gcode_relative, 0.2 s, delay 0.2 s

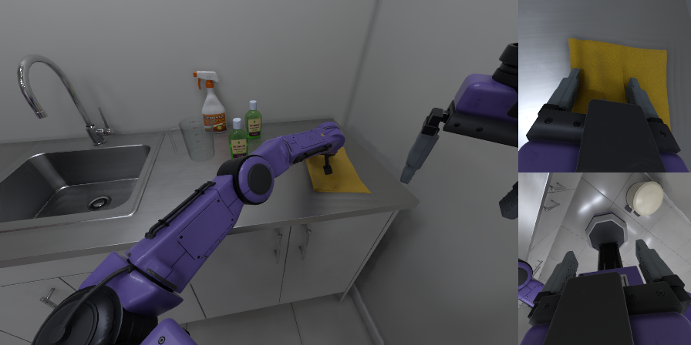R 421 -42 300, 0 0 -100, 0 -100 0, 94. L 820 257 22, 64 29 -71, 45 -89 4, 75. Camera 119 49 479, 64 45 -63, 58 -82 0

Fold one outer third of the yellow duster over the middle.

T2 G91 G1 X-11.1 Y-27.3 Z14.3 A-0.5 B2.4 C-2.1 S60.7
